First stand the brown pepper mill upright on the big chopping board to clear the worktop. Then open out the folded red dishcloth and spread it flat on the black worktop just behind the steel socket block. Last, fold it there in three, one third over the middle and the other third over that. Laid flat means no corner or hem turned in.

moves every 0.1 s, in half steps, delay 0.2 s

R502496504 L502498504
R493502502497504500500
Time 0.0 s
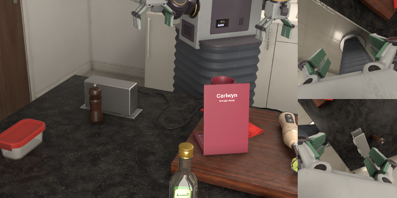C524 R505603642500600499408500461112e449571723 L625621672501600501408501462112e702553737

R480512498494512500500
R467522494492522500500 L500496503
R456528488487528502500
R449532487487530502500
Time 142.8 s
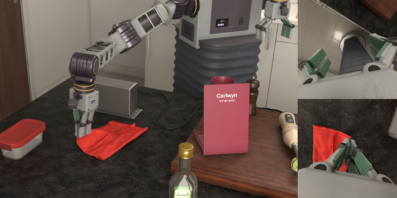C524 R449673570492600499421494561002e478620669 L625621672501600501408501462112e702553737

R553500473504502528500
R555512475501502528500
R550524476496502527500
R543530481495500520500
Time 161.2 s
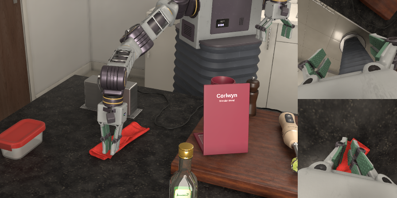C524 R472681554496599487404500529013e489623662 L625621672501600501408501462112e702553737

hold
R502494507499502499487
hold
R502496504500500500500
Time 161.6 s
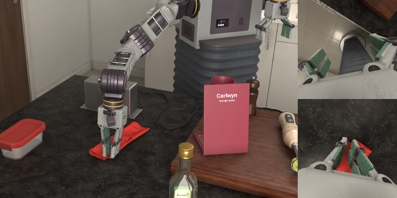C524 R472683555496599487404500529013e490624662 L625621672501600501408501462112e702553737

hold
hold
hold
hold
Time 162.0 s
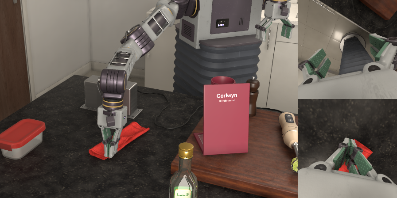C524 R472683554496599487404500530001e490623662 L625621672501600501408501462112e702553737

hold
R502494507
hold
hold
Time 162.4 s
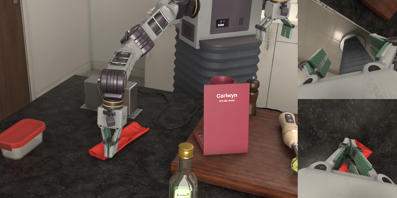C524 R472683554496599487404500530001e490623662 L625621672501600501408501462112e702553737

hold
hold
hold
hold
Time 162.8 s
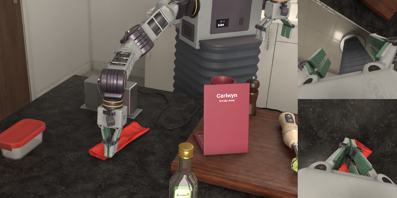C524 R472683555496599487404500530001e490624662 L625621672501600501408501462112e702553737

hold
hold
hold
hold
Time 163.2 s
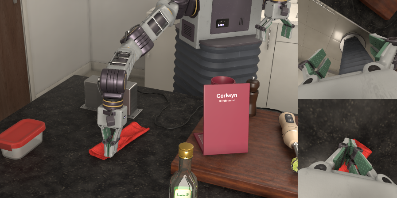C524 R472683555496599487404500530001e490624662 L625621672501600501408501462112e702553737

hold
hold
hold
hold
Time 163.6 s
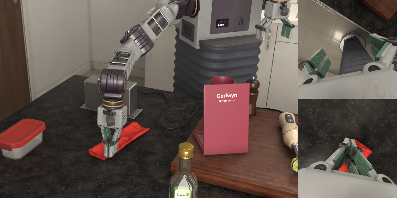C524 R472683555496599487404500530001e490624662 L625621672501600501408501462112e702553737

hold
hold
R499492504499508501500
R493490502496518502500
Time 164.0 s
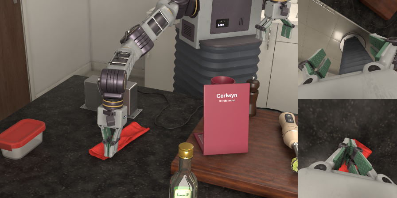C524 R472683555496599487404500530001e490624662 L625621672501600501408501462112e702553737

R489490500496528502500
R487494499494534503500
R490496499494528503500
R492498500494522503500
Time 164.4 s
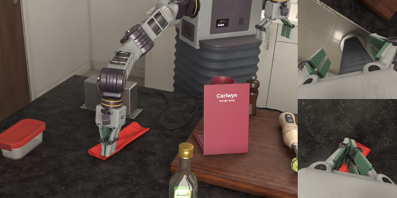C524 R470682554493599486410500544001e490623662 L625621672501600501408501462112e702553737

hold
R500496506499504501500
hold
hold
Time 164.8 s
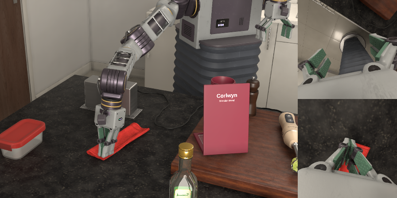C524 R468682553489598484417500556001e490624662 L625621672501600501408501462112e702553737

R500494506500500500515
R502490507500500500510
R504480507
R506466511
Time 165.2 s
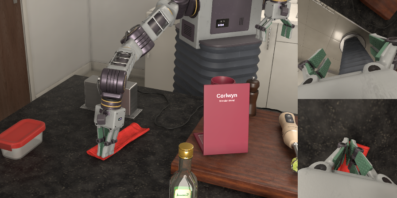C524 R468682553489598484417500556012e490623662 L625621672501600501408501462112e702553737

R509452522500500500507
R516446535500500500527e460500525
R521454545
R527466550500502500500
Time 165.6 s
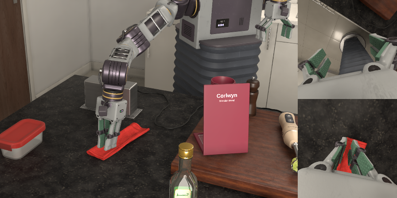C524 R469674555489598484417500556021e486624665 L625621672501600501408501462112e702553737

R530472553500502500520
R531468560499502499500
R536464567499502499500
R539460575500502500521
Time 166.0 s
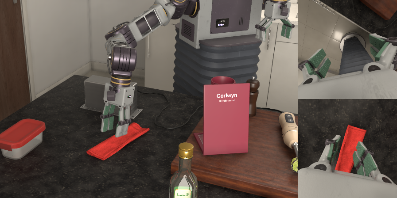C524 R475667566488598483418500557055e474625674 L625621672501600501408501462112e702553737

R542458581500502500500
R543456582500502500534
R544456584500502500500
R539460575500502500524
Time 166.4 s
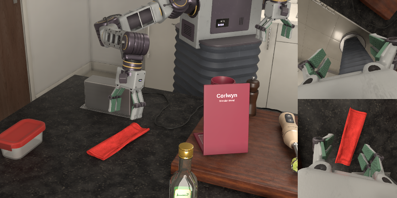C524 R483659582486597481419500558083e461619686 L625621672501600501408501462112e702553737

R530468562
R519478541501500499500
R508488518
hold
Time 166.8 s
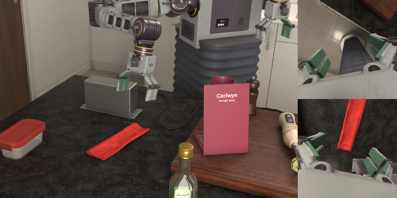C524 R491651596485597480419500559112e452603696 L625621672501600501408501462112e702553737

R500498503
hold
hold
hold
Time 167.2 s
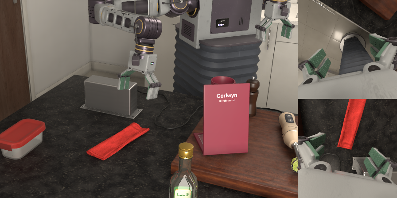C524 R492651596486597481419500559112e452601697 L625621672501600501408501462112e702553737

hold
hold
hold
hold
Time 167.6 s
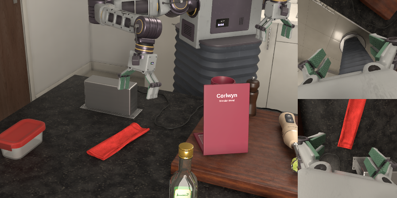C524 R492651597486597481419500559112e452601697 L625621672501600501408501462112e702553737

hold
hold
hold
hold
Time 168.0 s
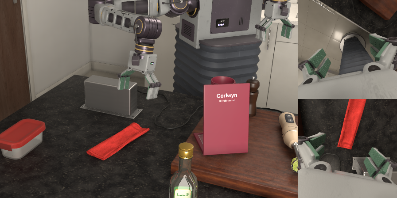C524 R492651597486597481419500559112e452601697 L625621672501600501408501462112e702553737

hold
hold
hold
hold
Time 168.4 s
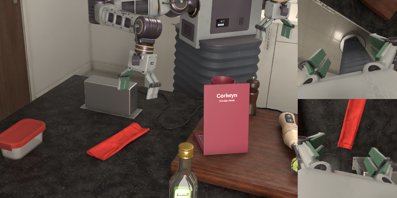C524 R492651597486597481419500559112e452601697 L625621672501600501408501462112e702553737

done
